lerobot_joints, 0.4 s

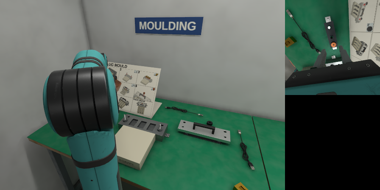R joints -17 0 104 0 76 126, 625 175 924, 0 0 -100, 94 -33 0, 42. Base. Camera -141 -118 1382, 87 8 -48, 8 -100 -3
{"j1.pos": -17.2, "j2.pos": 0.0, "j3.pos": 103.5, "j4.pos": 0.0, "j5.pos": 76.4, "j6.pos": 126.5, "grip.pos": 38, "forward.pos": 0.0, "left.pos": 0.0, "turn_left.pos": 0.0}

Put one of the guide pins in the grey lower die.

{"j1.pos": -18.8, "j2.pos": 2.3, "j3.pos": 105.9, "j4.pos": 0.2, "j5.pos": 71.4, "j6.pos": 128.5, "grip.pos": 24, "forward.pos": 0.0, "left.pos": 0.0, "turn_left.pos": 0.0}
